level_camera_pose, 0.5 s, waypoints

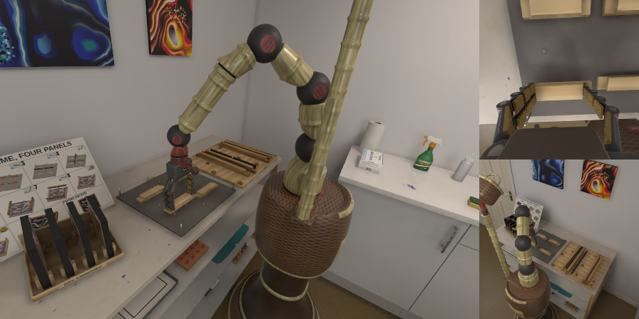R -185 585 761, 0 100 0, 52 0 86, 101. Base. Camera 1515, 5 45 89, 99 -10 0
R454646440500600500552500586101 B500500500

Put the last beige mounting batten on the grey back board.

R454646441500600500551500586090
